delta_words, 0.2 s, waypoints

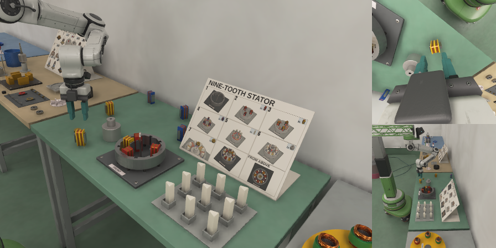R -377 488 971, 0 100 0, -100 0 0, 39. Base. Camera 616, 2 46 89, 100 -5 0

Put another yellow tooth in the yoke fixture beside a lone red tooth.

R left 5 down 20 away 1 ccw 1
